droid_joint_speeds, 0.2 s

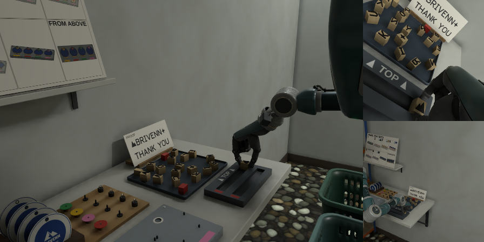R joints -40 42 24 115 42 -48 8, 337 -408 33, 0 0 -100, 100 -9 0, 11, tips 15 27 125, 15 61 126, 7 45 62, -10 43 56, -22 42 51. Torso joints 779. Base. Camera 87 390 412, 49 -83 -29, -87 -50 -3

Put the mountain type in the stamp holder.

[0.00, 0.00, 0.00, 0.00, 0.00, 0.00, 0.00, 1.00, -0.002, -0.046, 0.014, -0.003, 0.036, 0.014, 0.000, 0.000, 0.000, 0.000, 0.000, 0.000, 0.000, 0.000, 0.000, 0.000, 0.000, 0.000, 0.00]
